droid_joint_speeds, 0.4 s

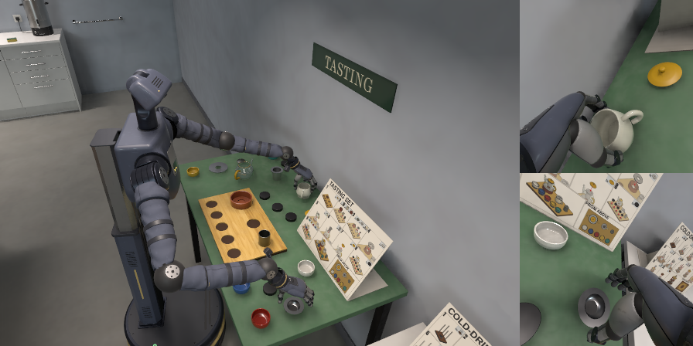R joints 20 62 -35 88 51 -42 21, 543 -436 60, 0 0 -100, 100 1 0, 86, tips 15 -4 124, 21 97 126, 4 97 125, -12 98 122, -28 98 106. L joints 54 21 -48 40 56 -44 -11, 729 239 48, 0 0 -100, -95 32 0, 68, tips 15 -5 124, 24 -88 126, 6 -88 126, -10 -40 66, -21 -39 59. Torso joints 781. Base. Camera 324 -1249 1186, 9 82 -56, 99 -11 0

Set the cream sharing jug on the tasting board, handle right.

[0.00, 0.00, 0.00, 0.00, 0.00, 0.00, 0.00, 0.10, 0.000, 0.000, 0.000, 0.000, 0.000, 0.000, 0.000, 0.000, 0.000, 0.000, 0.000, 0.000, 0.000, 0.000, 0.000, 0.00, 0.02, 0.00, 0.04, -0.01, -0.03, 0.03, 0.48, 0.005, -0.072, -0.010, -0.002, 0.019, 0.000, 0.000, 0.025, -0.005, 0.000, 0.000, -0.008, 0.001, 0.000, -0.007, 0.000, 0.000, 0.000, 0.000]
